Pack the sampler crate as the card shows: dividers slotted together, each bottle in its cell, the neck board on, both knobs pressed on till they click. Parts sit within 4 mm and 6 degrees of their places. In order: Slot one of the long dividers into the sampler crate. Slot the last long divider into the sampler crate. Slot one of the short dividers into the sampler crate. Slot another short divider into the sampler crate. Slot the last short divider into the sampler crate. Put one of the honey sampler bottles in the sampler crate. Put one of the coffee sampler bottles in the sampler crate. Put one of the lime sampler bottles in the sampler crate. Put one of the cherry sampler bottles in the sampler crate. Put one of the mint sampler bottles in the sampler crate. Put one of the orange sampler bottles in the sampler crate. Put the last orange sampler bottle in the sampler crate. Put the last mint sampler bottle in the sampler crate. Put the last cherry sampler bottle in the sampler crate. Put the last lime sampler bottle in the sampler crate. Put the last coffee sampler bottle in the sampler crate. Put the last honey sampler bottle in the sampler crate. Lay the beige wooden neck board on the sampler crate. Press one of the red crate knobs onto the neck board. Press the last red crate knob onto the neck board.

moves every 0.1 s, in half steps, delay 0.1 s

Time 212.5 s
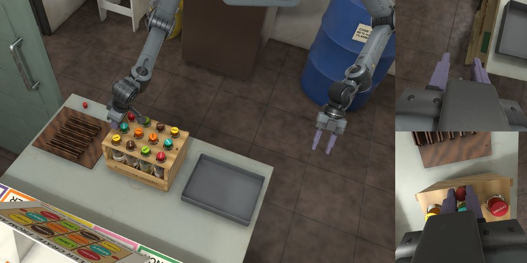C552 R442772466474596511537500593019e480716546 L628764439482582445405501532039e688694539

R500500498500500500509
R500500498500500500509
R500496498
R500494498498500500509
R500490498
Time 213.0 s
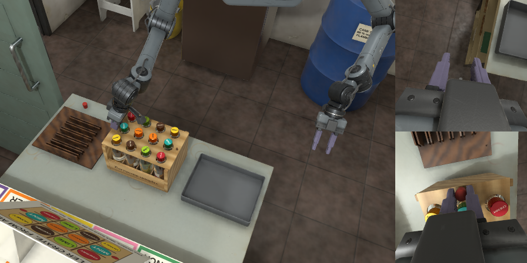C552 R442772466474596511537500593020e480716546 L628764439482582445405501532039e688694539

R498488498500500500509
R498490498500500500509
hold
hold
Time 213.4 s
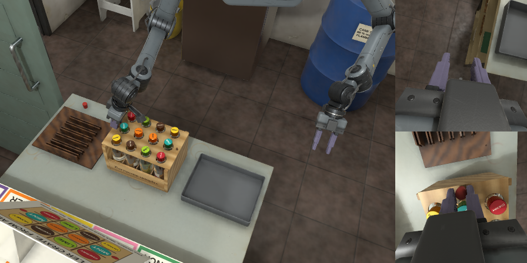C552 R442771466474596511537500593021e480716546 L629764439482582445405501532039e688693539

hold
R498500498500500500514
R498500498500500500510
R500496502
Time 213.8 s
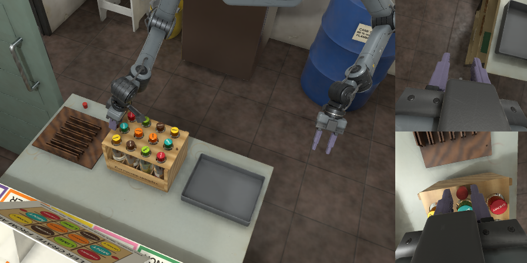C552 R441770465474596510537500593034e480716546 L628764439482582445405501532039e688693539

R500476504
R495458509
R473470533500504500506
R452494561500510498500
